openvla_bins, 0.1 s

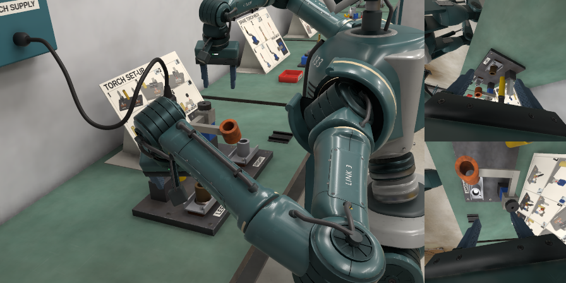R 20 -163 1148, 7 73 68, -98 -6 17, 65. L -49 76 776, 12 49 86, -99 2 13, 89. Base. Camera 1460, -7 -90 -42

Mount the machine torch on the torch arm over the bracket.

129 128 126 133 117 121 150 128 128 128 128 128 128 206 128 128 128
